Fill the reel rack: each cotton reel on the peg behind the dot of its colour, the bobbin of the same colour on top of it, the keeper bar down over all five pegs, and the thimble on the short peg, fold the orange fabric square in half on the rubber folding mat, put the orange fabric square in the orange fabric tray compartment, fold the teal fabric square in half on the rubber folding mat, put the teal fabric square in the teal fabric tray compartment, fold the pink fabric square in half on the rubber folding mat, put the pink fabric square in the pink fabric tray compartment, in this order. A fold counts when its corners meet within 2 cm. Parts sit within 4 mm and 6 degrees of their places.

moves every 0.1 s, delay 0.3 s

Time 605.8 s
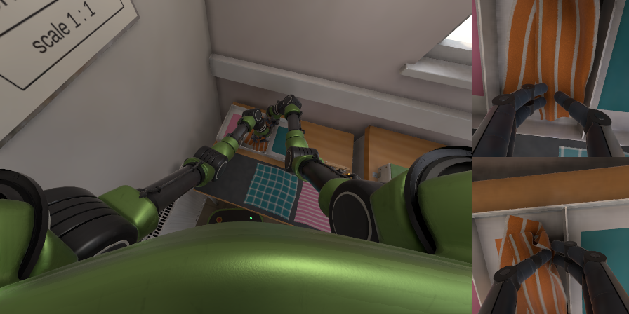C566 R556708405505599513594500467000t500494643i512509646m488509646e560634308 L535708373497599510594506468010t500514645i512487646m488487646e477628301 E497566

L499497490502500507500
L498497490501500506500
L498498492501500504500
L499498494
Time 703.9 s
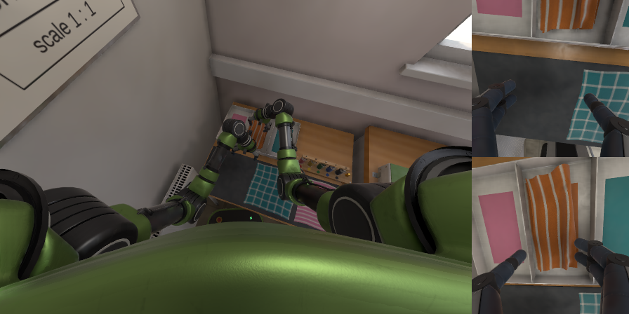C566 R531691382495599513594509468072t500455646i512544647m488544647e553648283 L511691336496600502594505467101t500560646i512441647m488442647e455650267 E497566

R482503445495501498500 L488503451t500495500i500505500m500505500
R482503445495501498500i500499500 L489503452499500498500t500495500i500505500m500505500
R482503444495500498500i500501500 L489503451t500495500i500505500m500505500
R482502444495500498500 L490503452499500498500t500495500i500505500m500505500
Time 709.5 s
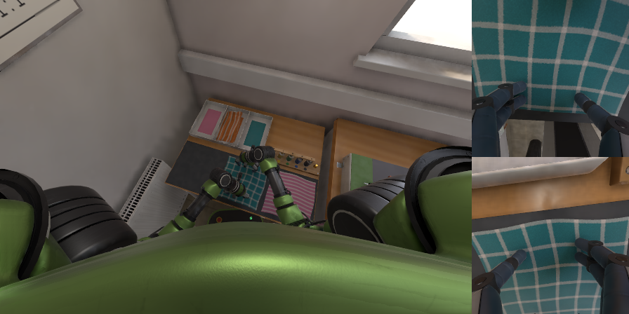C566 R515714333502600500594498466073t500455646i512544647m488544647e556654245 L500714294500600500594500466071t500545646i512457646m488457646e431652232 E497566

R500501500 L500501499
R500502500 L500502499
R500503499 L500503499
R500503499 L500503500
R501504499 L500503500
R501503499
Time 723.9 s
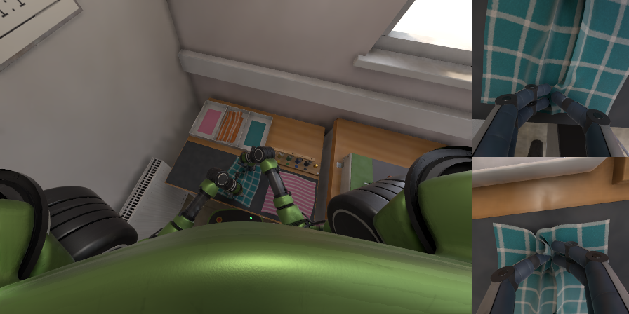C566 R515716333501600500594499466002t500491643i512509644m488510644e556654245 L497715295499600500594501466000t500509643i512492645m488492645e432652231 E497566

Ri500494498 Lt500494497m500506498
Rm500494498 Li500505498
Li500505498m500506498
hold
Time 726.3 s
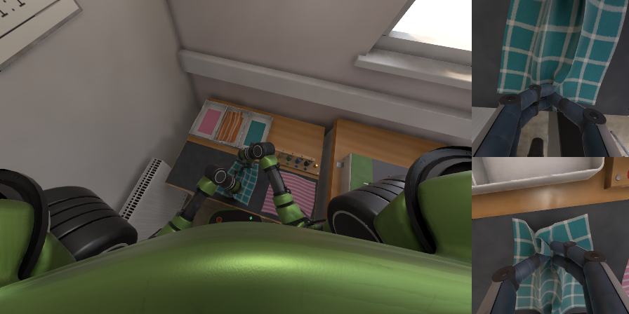C566 R513707334500600499594499466000t500492643i512508645m488509645e556654246 L496707296500600500594500466000t500504642i512497644m488495645e432652230 E497566

Lt500494497i500506498
R499498500 L500498500
R498495500 L498494500
R500500499 L500500499
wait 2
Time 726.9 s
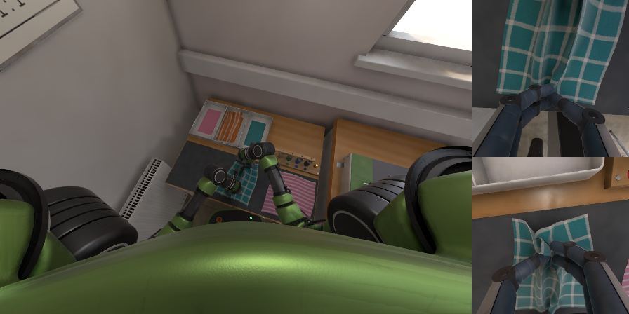C566 R513707334500600499594499466000t500492643i512508645m488509645e556654246 L495707296500600500594500466000t500504642i512497645m488497645e432652230 E497566

hold
hold
hold
hold
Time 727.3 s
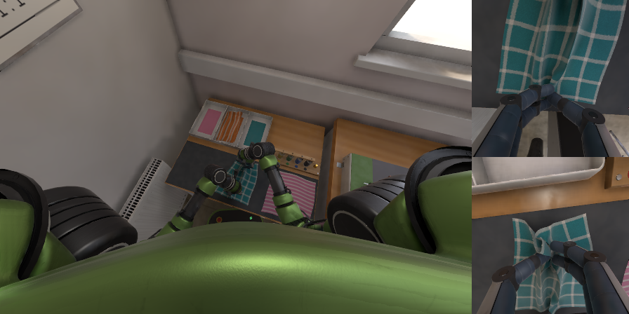C566 R513707334500600499594499466000t500492643i512508645m488509645e556654246 L495707296500600500594500466000t500504642i512497645m488497645e432652230 E497566

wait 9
L501498500
L502498501t500499499i500501499m500501499
L502498501t500512502i500488501m500488501
L502500501t500519503i500478502m500478502
L501503501t500523503m500479502
L500507501i500485501m500485501
L500511500
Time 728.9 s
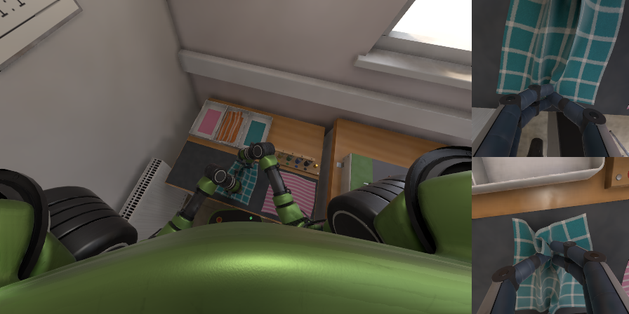C566 R513707334500600499594499466000t500492643i512508645m488509645e556654246 L496707296500600500594500466000t500506643i512495645m488495645e432652230 E497566

L500513499
L500513499
L500512499
L500509499
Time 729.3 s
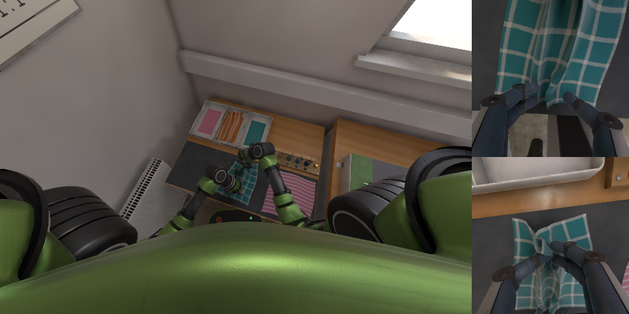C566 R513707334500600499594499466000t500492643i512508645m488509645e556654246 L496710297500600500594500466038t500528646i512473647m488473647e432652231 E497566

L500507499
hold
hold
hold
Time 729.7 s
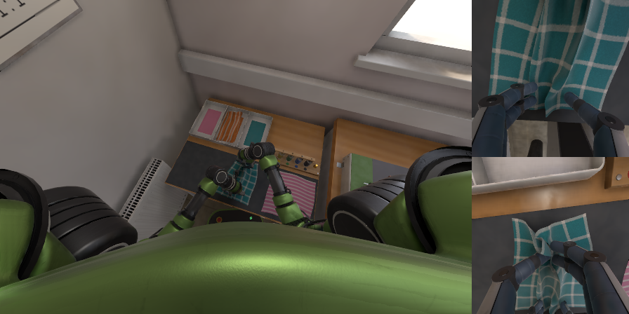C566 R513707334500600499594499466000t500492643i512508645m488509645e556654246 L496714297500600500594500466039t500529646i512473647m488472647e432652231 E497566

hold
L500501499
hold
L500502499
L500502499
L500503499
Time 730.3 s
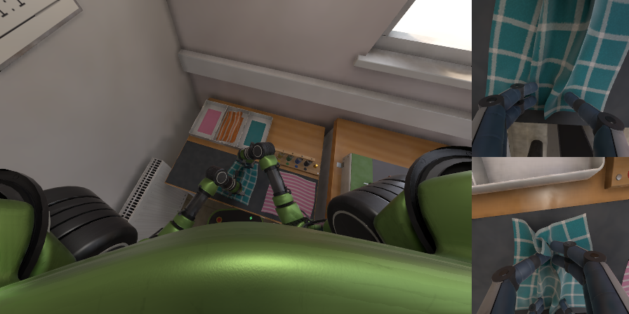C566 R513707334500600499594499466000t500492643i512508645m488509645e556654246 L496715297500600500594500466039t500529646i512473647m488472647e432652231 E497566

hold
Li500499500
L500502499
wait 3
Lt500497500i500502500m500502500
L498502500t500493498i500505499m500505499
L497502500t500489497i500508498m500509498
L497501500t500487496i500510498m500511498
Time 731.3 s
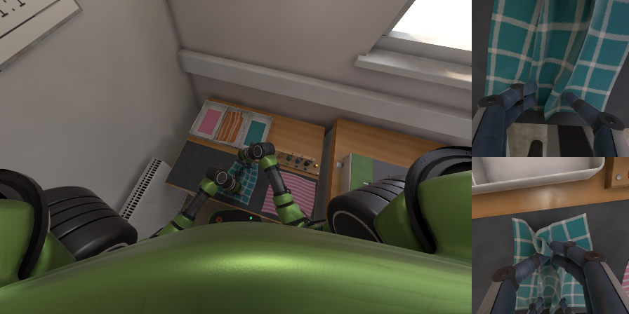C566 R513707334500600500594499466000t500492643i512508645m488509645e556654246 L496715297500600500594500466039t500529646i512473647m488472647e432652231 E497566

L497501500t500490497i500509498m500510498
L497501500t500493498i500507498m500508498
L497501500t500495499i500506499m500506499
L497501500t500497500
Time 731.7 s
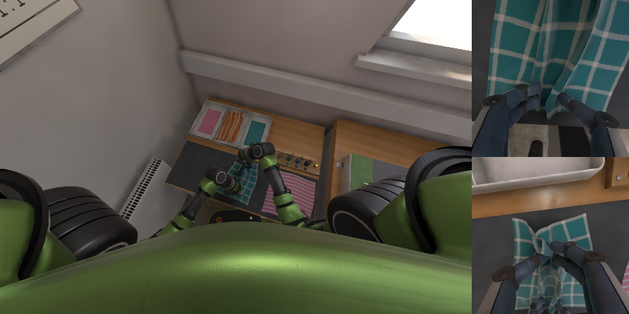C566 R513707334500600499594499466000t500492643i512508645m488509645e556654246 L495715297500600500594500466016t500515642i512482645m488481645e433652230 E497566

L497502501t500497500i500503500m500504500
L497503501
L497503500t500497500i500503500m500503500
L497502500i500501501
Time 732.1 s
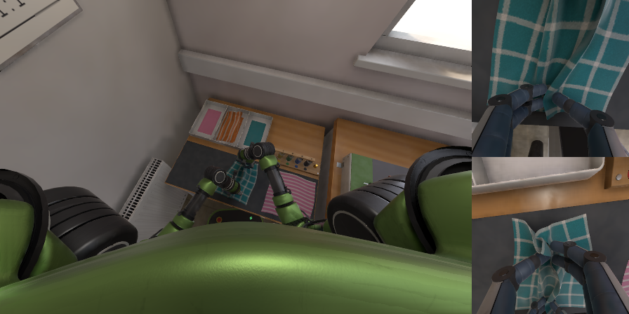C566 R513707334500600499594499466000t500492643i512508645m488509645e556654246 L494716297500600500594500466007t500511641i512487644m488487644e433652230 E497566

L497502501t500496499i500502500m500502500
L497502501i500502500m500503500
L497502501t500496499
L497502500t500497500i500500501m500500501
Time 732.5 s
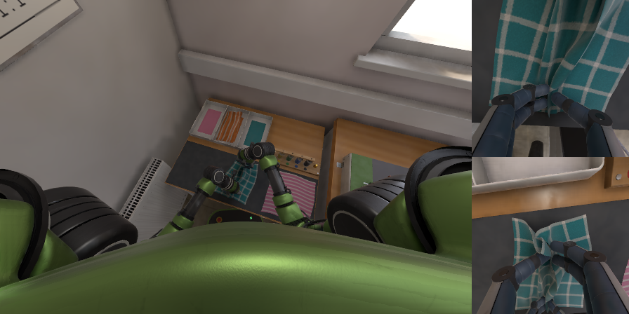C566 R513707334500600500594500466000t500492643i512508645m488509645e556654246 L493716298501600500594500466002t500510642i512491643m488490643e433652230 E497566

Lt500498500i500499501
L498502500500500501500t500500501i500498501m500498501
Lt500501502i500497502m500497502
Lt500502502i500496502m500496502
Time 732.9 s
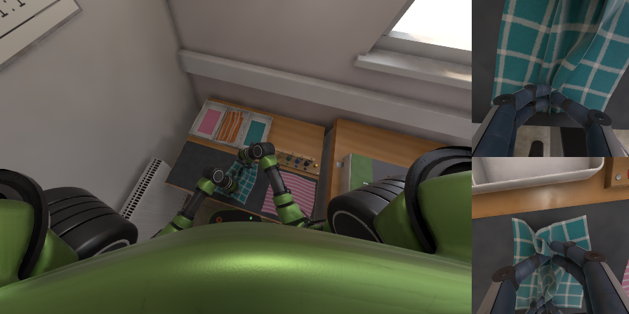C566 R513707334500600500594500466000t500492643i512508645m488509645e556654246 L493716298501600500594499466001t500510642i512492644m488492644e433652230 E497566

Lt500502502
hold
Lt500502501
Lt500503501m500497501
Li500497501
L499503499t500499501i500500501m500500501
L499502499t500495499i500503500m500503500
L499501499t500491497i500506498m500506498
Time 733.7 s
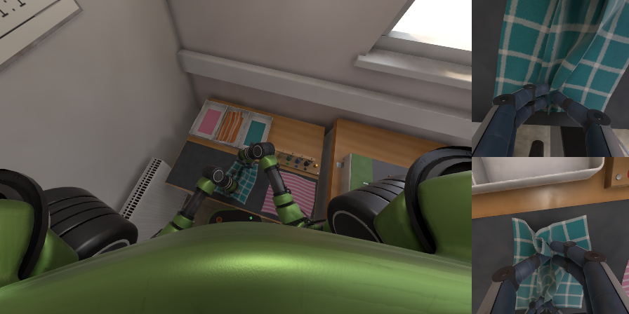C566 R513707334500600500594500466000t500492643i512508645m488508645e556654246 L493715298500600500594500466003t500510644i512490645m488490645e433652230 E497566

Lt500491496m500507497
Lt500493497i500506498m500506498
L500500499t500493497
hold
Lm500506498
L500501499
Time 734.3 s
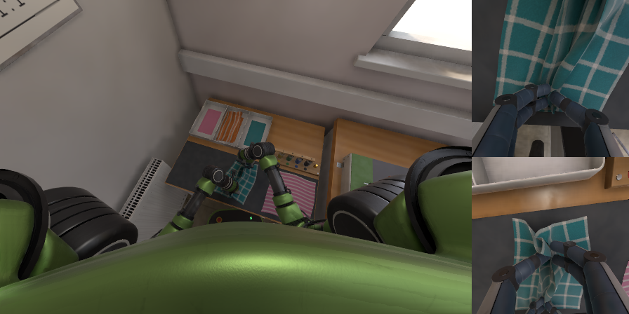C566 R513707334500600499594499466000t500492643i512508645m488508645e556654246 L492715298500600500594500466000t500508643i512492645m488491645e433652230 E497566

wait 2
L500499499
L500497499
L501495499
L501492499t500492497
L502490498
L502489497m500506498
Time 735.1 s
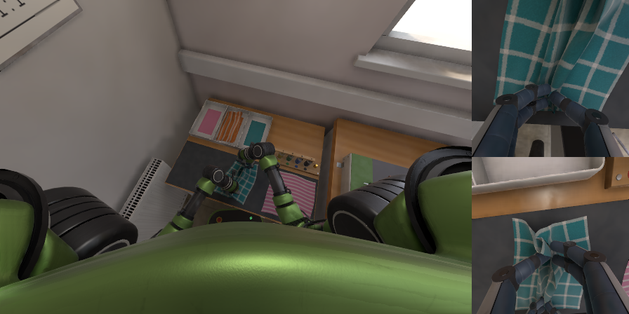C566 R513707334500600499594499466000t500492643i512508645m488508645e556654246 L492715298500600500594500466000t500508643i512493645m488492645e433652230 E497566

L502488497i500506498
L502488497m500507498
L502489497
L501491498t500493497
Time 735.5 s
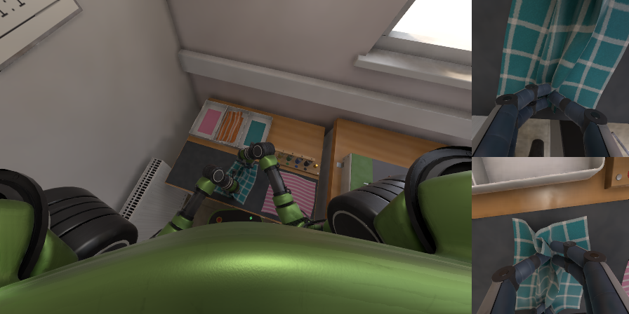C566 R513707334500600499594499466000t500492643i512508645m488508645e556654246 L493711297500600500594500466000t500507643i512493645m488492645e433652229 E497566

L501494498t500492497i500506498
hold
Lm500507497
Li500507497
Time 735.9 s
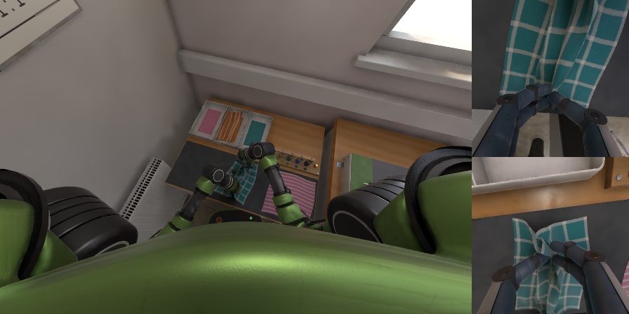C566 R513707334500600499594499466000t500492643i512508645m488508645e556654246 L494708297500600500594500466000t500506643i512493645m488492645e432652229 E497566

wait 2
R500496499 L500496499
R501492499 L501492499
R501486500 L503486498
R501483500 L505482497
R501480500 L505480497
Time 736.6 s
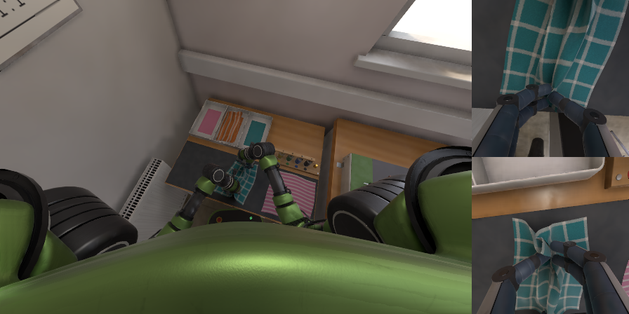C566 R513706334500600499594499466000t500492643i512508645m488508645e556654246 L494707297500600500594500466000t500506643i512493645m488492645e432652229 E497566

R501480499 L505479497
R500479500 L505479497
R500479500 L506479497
R500479500 L506478497
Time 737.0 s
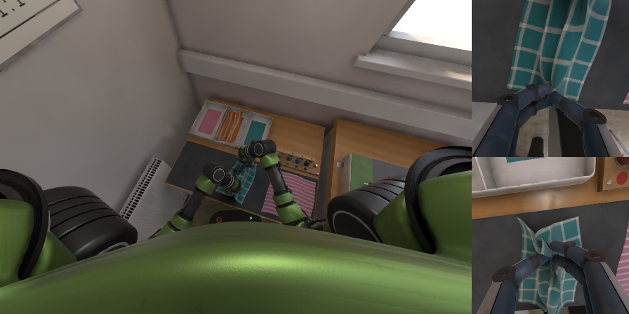C566 R513700334500600500594500466000t500492643i512508645m488508645e556654247 L495701296500600500594500466000t500506643i512493645m488492645e432652230 E497566

R500480500 L505479497
R500483500 L504482497
R500487499 L503487498
R500493499 L502492498
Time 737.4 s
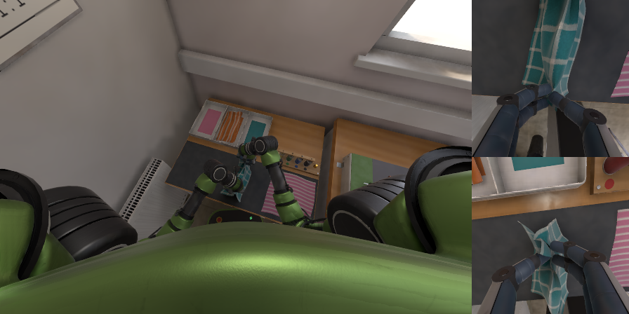C566 R513693334500600500594500466000t500492643i512508645m488508645e556654248 L497693295500600500594500466000t500506643i512493645m488492645e432652232 E497566

hold
L500499499
R500499499
hold
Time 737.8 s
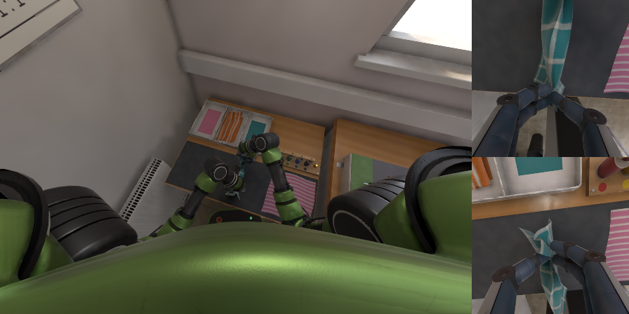C566 R513689334500600500594500466000t500492643i512508645m488508645e555654249 L498689295500600500594500466000t500506643i512493645m488492645e433652232 E497566

hold
hold
hold
hold
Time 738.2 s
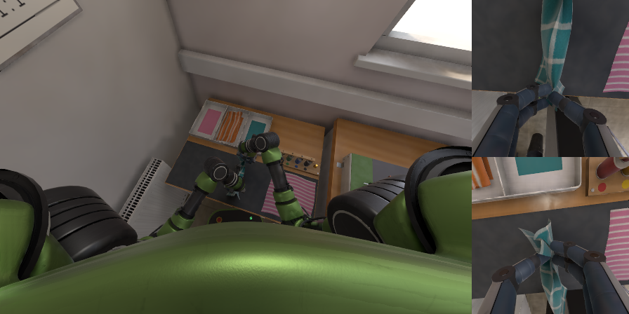C566 R513689334500600499594499466000t500492643i512508645m488508645e555654249 L498689295500600500594500466000t500506643i512493645m488492645e433652233 E497566

hold
hold
hold
hold
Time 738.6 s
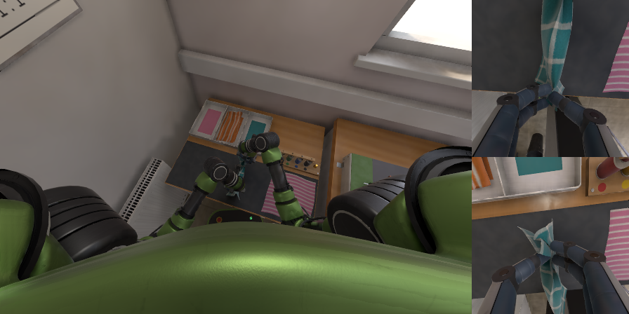C566 R513689334500600499594499466000t500492643i512508645m488508645e555654249 L498689295500600500594500466000t500506643i512493645m488492645e433652233 E497566

hold
R500498499 L500498499
R499496500 L499496499
R498494500 L499494500
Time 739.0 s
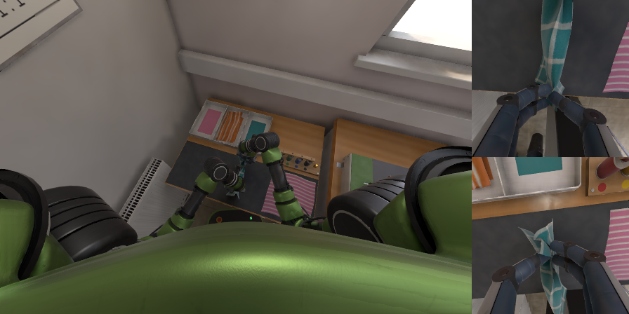C566 R513689334500600499594499466000t500492643i512508645m488508645e555654249 L498689295500600500594500466000t500506643i512493645m488492645e433652233 E497566

R497493500 L498493500
R497491500 L498491500
R496490500 L497490500
R495489501 L496489500
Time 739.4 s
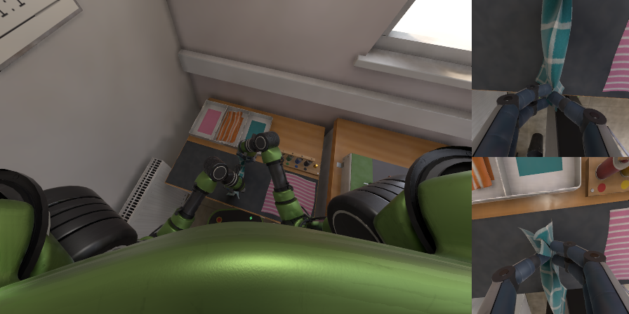C566 R513688334500600499594499466000t500492643i512508645m488508645e555654249 L498688295500600500594500466000t500506643i512493645m488492645e433652233 E497566

R494488501 L495488501
R492487502 L492488502
R490487502 L489489503
R487489504 L486491504
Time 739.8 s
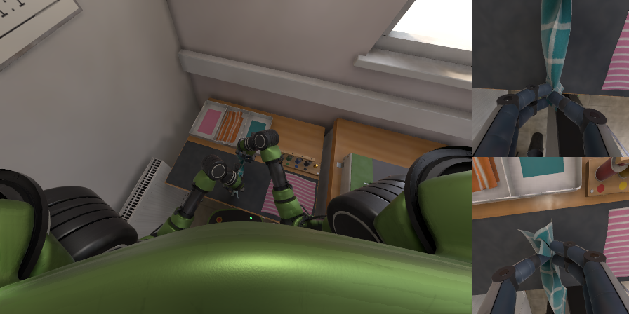C566 R511684335500600500594499466000t500492643i512508645m488508645e554654252 L497684295500600500594500466000t500506643i512493645m488492645e434652233 E497566

R484492505 L484494505
R482495506 L482496506
R481496506 L481498506
R481498506 L482498506
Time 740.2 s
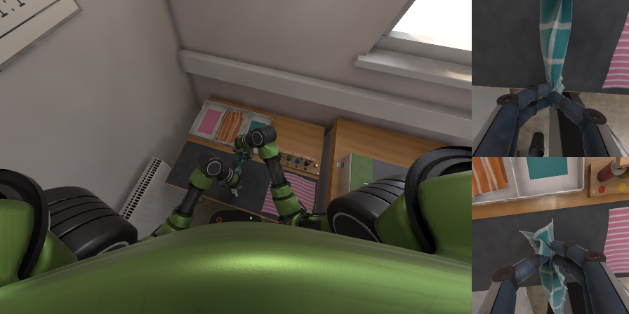C566 R507680336501600500594499466000t500492643i512508645m488508645e553654256 L493680297500600500594500466000t500506643i512493645m488492645e435652232 E497566

R482498506 L482499505
R482499506501500501500 L485501505
R485501505 L488505503
R493506502 L497509501
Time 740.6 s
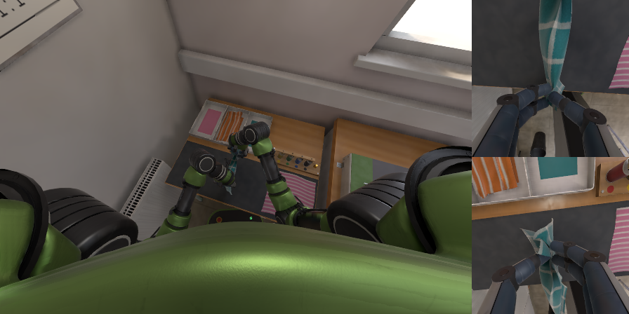C566 R501679339501600499594499466000t500492643i512508645m488508645e551654260 L486680299500600500594500466000t500506643i512493645m488492645e436652231 E497566

R503511498 L505512497
R510514495 L511514495
R513515494 L512514494
R513514494 L513514494
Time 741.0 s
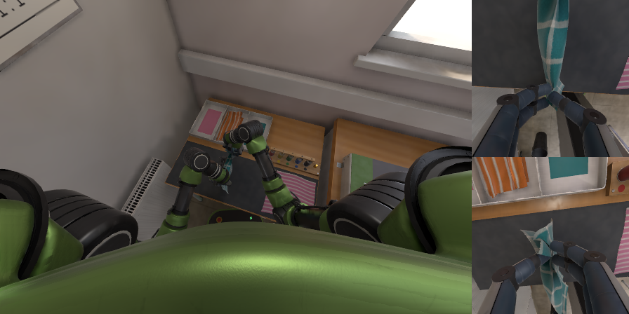C566 R496680341500600500594500466000t500492643i512508645m488508645e549654262 L482681301500600500594500466000t500506643i512493645m488492645e437652230 E497566

R513514494 L513514494
R513514495500500501500 L512514494
R513514494501500502500 L512514494501500502500
R513515494501500504500 L513514494502500504500
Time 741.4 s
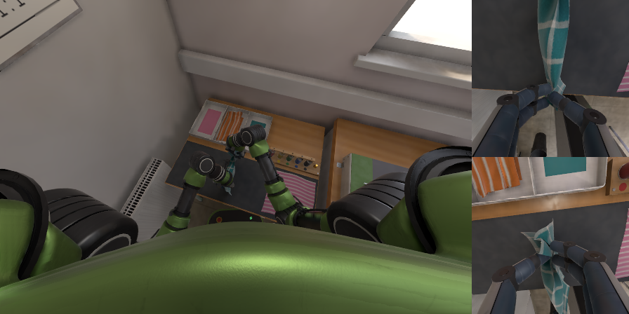C566 R501686339500600500594500466000t500492643i512508645m488508645e552654257 L487687299500600500594500466000t500506643i512493645m488492645e435652229 E497566

R513514493502500505500 L514514494502500505500
R514515493502500507500 L514513494503500506500
R514515494503500508500 L514513493503500508500
R514515494504500509500 L514514493503500509500
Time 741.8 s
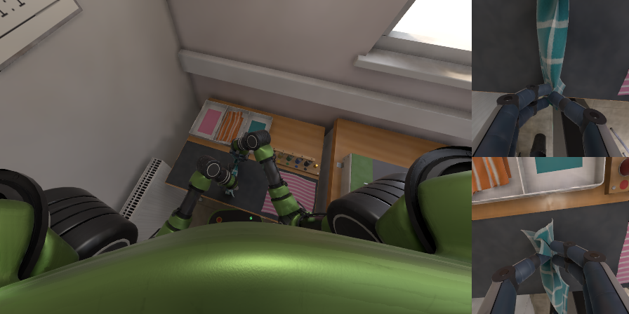C566 R505691337497600501594504466000t500492643i512508645m488508645e555654251 L491692297496600501594504466000t500506643i512493645m488492645e433652230 E497566

R514514494504500509500 L514514494503500509500
R514514494504500510500t500508497 L514514494503500510500
R514514495504501511500 L514514494504500510500
R514515494503501511500 L514514494504500510500
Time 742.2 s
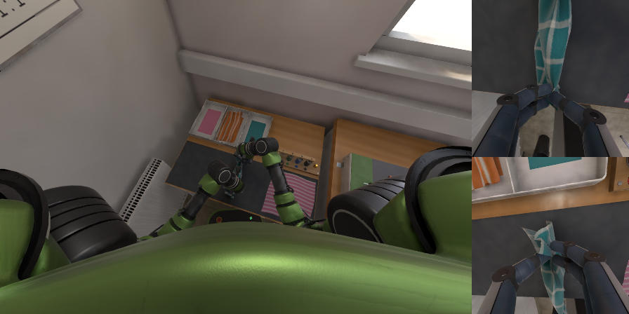C566 R510697335486599504593514466000t500492643i512508645m488508645e556654243 L496697295486599504593514466000t500506643i512493645m488492645e432653235 E497566

R514515494504500511500 L514514494504500510500
R515515493504500511500i500494498 L515513494503500510500
R515514493504500511500 L515513494503500510500
R516513493503500510500 L515512493503500510500
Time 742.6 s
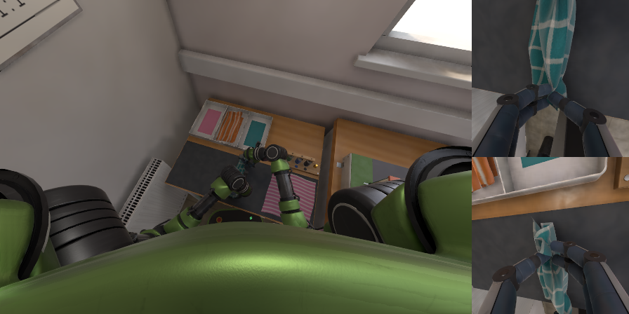C566 R514702334473596509590528466000t500492643i512508645m488509645e555653237 L501703294474596509590528467000t500506643i512493645m488492645e434653240 E497566

R516512493503500509500m500494498 L516511493503500510500
R515510493503500508500 L516510493503500509500
R514509494503500508500 L515509494503500508500
R514508495502500506500 L514507494502500506500
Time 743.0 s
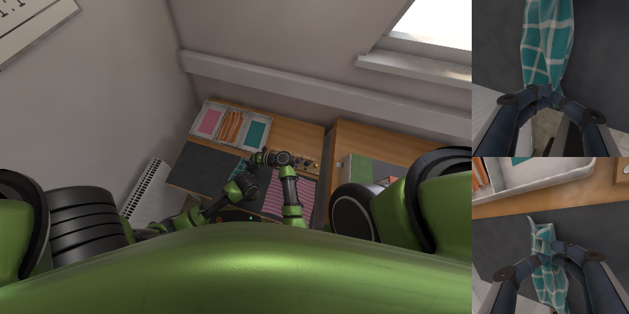C566 R519706332462592513586540468000t500492643i512508645m488508645e553652234 L505707292463592512586539468000t500506643i512493645m488492645e438654244 E497566

R513507495502500505500 L513506494502500505500
R511505495501500504500 L511505494
R510504495501500503500 L510504495501500502500
R508503495 L508503496
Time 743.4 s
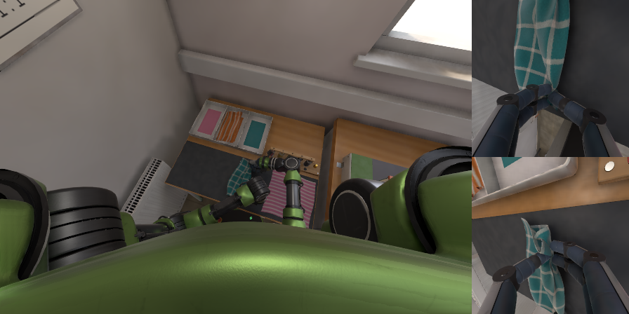C566 R525710330453587516581550469000t500492643i512508645m488508645e549652233 L511710290453587515581550470000t500506643i512493645m488492645e446654249 E497566

R507502496 L507503497
R506502497 L506502497
R505502498 L504501497
R503501498
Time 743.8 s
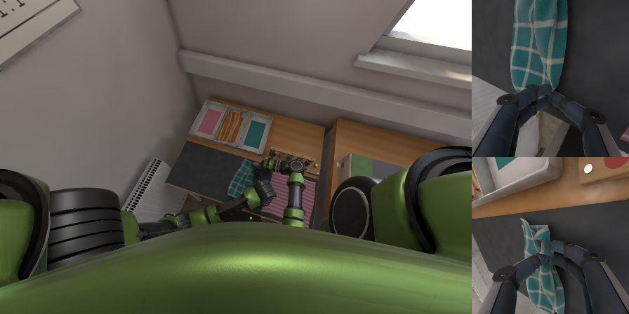C566 R528711329450585517579553470000t500492643i512508645m488508645e548652233 L514712288450585516580552471000t500506643i512493645m488492645e449654250 E497566

L500500499
hold
hold
hold
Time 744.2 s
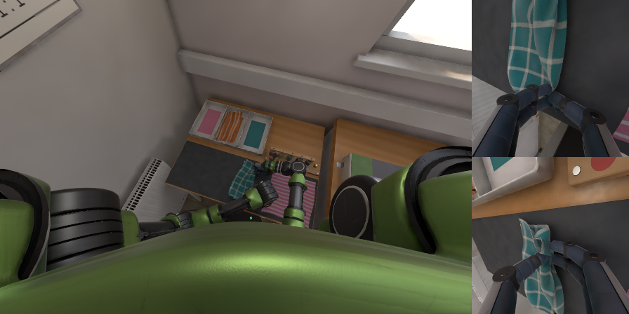C566 R530712328450585517579553470000t500492643i512508645m488508645e547652234 L516712288450585516580552470000t500506643i512493645m488492645e450654251 E497566

hold
L499500500
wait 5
R500499499500500501500t500507497i500495498m500495498 L500499499t500494497i500505498m500506498
Rt500499500i500501500m500501500 L500498499t500501500i500500499m500501500
R501498499t500490502i500508501m500508501 L502498499t500511502i500490501m500491501
R503498498t500491502m500507501 L503498498t500509502i500493501m500494501
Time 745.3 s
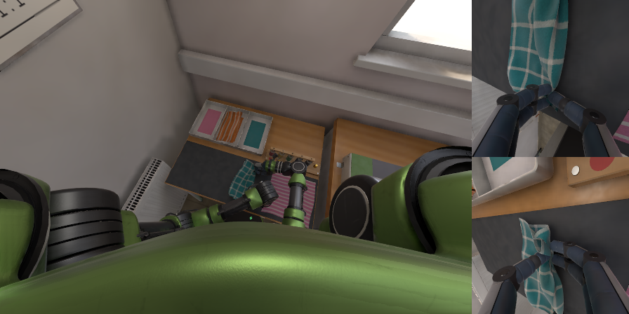C566 R530712328449585517579553470000t500492643i512508645m488508645e547652233 L516713288450585516580552470000t500506643i512493645m488492645e450654251 E497566

R505497497500500499500t500487502i500512501m500511501 L506498497t500514502i500487502m500487501
R508497495499500498500t500495501i500505501m500505501 L508497496500500499500t500505501i500495501m500495501
R511496495499500496500t500494500i500506500m500506500 L511495495499500496500t500507500i500492500m500492500
R513494494498500494500t500496500i500504500m500504500 L513494494498500494500t500503500i500496500m500497500
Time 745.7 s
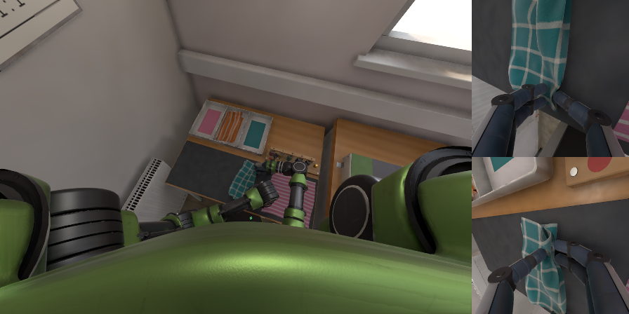C566 R531712327449584517579554470017t500483645i512516646m488516646e547652234 L517712288450585516580552470014t500516645i512485646m488485646e451654251 E497566

R512491495497500491500t500495500i500505500m500505500 L513491494497500491500t500506500i500494500m500494500
R510488495496500489500i500504500m500504500 L511488495496500490500t500504500m500496500
R505485497496500487500t500495500i500505500m500506500 L505485497496500487500t500506500i500494500m500494500
R500482499495499485500m500504500 L500482499496500486500t500503500i500497500m500497500
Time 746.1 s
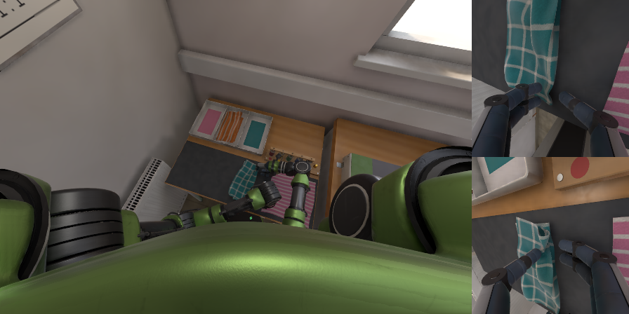C566 R535710326453587515582549469028t500477645i512522646m488522646e546652233 L521711286454588515582548470026t500522646i512479646m488479647e452654251 E497566

R493481502495499484500t500494500i500506500m500506500 L492482502495500484500t500506500i500494500m500494500
R487480504495500484500t500496500i500504500m500504500 L486482504495500484500t500503500i500496500m500496500
R482483506495500484500t500495500i500505500m500505500 L481484506495500485500t500506500i500494500m500494500
R479486507495500485500i500504500 L479487507495500486500t500503500i500497500m500497500
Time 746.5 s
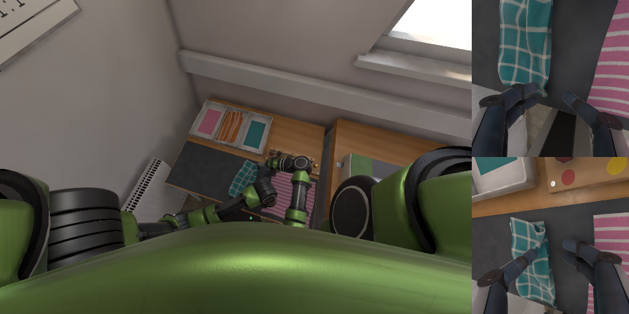C566 R536704325471595509589530467040t500471646i512528647m488528647e548651231 L523704285471595510589530467038t500528646i512473647m488473647e445654249 E497566

R479490507496500488500t500496500i500504500m500504500 L480491507496500488500t500504500i500496500m500496500
R482492506497500491500 L482494506497500490500
R488496503499500494500 L488496503498500494500
hold
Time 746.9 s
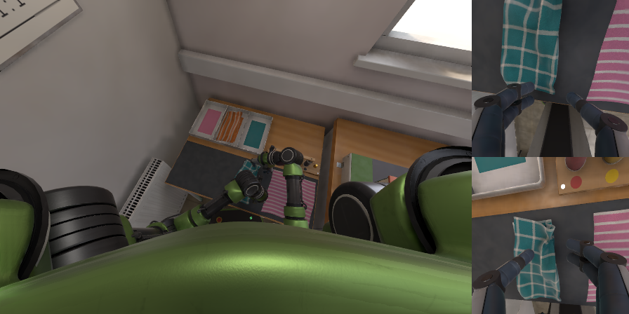C566 R530699328489599503593511466050t500466646i512533647m488533647e554652234 L517700288489599503593511466048t500533646i512468647m488468647e436654243 E497566

hold
hold
hold
hold
